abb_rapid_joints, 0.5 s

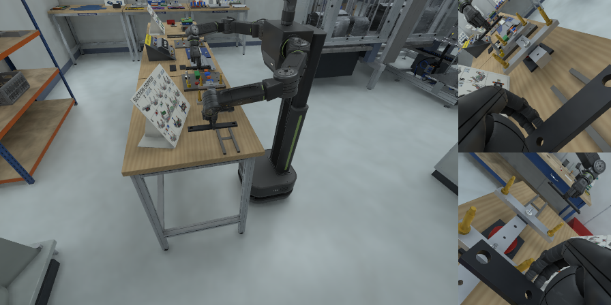R joints 84 58 -84 91 118 -71 -61, 509 -222 1073, 0 -1 -100, 1 100 -1, 27, tips 13 19 104, 20 58 106, 5 59 105, -9 36 47, -18 35 43. L joints 83 60 -93 66 128 -80 -92, 523 365 1017, 0 0 -100, 3 100 0, 27, tips 13 -19 105, 19 -58 105, 6 -59 105, -9 -36 47, -18 -35 43. Torso joints 806. Base. Camera 655 1177 1595, -19 -71 -67, -97 23 2
T_ROB_R: MoveAbsJ [83.8,57.7,-84.0,91.2,118.3,-71.3,-61.4], vmax, fine, tool0;
T_ROB_R: g_MoveTo 27.3;
T_ROB_R: Set_thumb [13.1,18.6,104.4];
T_ROB_R: Set_index [20.3,58.3,105.5];
T_ROB_R: Set_middle [4.9,58.6,105.3];
T_ROB_R: Set_ring [-8.8,36.2,46.7];
T_ROB_R: Set_little [-18.2,34.8,42.7];
T_ROB_L: MoveAbsJ [83.3,60.1,-93.3,66.0,128.3,-79.8,-92.4], vmax, fine, tool0;
T_ROB_L: g_MoveTo 27.3;
T_ROB_L: Set_thumb [12.9,-18.6,104.6];
T_ROB_L: Set_index [19.5,-58.4,105.5];
T_ROB_L: Set_middle [5.6,-58.6,105.2];
T_ROB_L: Set_ring [-8.9,-36.2,47.2];
T_ROB_L: Set_little [-18.2,-35.2,42.8];
Set_torso [806.3];
Set_base [0.0,0.0,0.0];

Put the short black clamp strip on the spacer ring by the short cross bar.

T_ROB_R: MoveAbsJ [83.9,59.6,-83.8,103.3,115.9,-67.7,-52.3], vmax, fine, tool0;
T_ROB_R: g_MoveTo 12.2;
T_ROB_R: Set_thumb [14.5,33.6,101.2];
T_ROB_R: Set_index [18.9,50.9,103.4];
T_ROB_R: Set_middle [5.2,51.8,102.4];
T_ROB_R: Set_ring [-9.0,36.4,46.4];
T_ROB_R: Set_little [-17.8,34.7,42.7];
T_ROB_L: MoveAbsJ [83.4,60.1,-93.2,66.0,128.3,-79.8,-92.3], vmax, fine, tool0;
T_ROB_L: g_MoveTo 12.3;
T_ROB_L: Set_thumb [14.4,-33.7,101.4];
T_ROB_L: Set_index [18.6,-50.4,103.5];
T_ROB_L: Set_middle [5.1,-52.0,102.6];
T_ROB_L: Set_ring [-9.1,-36.5,47.1];
T_ROB_L: Set_little [-17.9,-35.2,42.7];
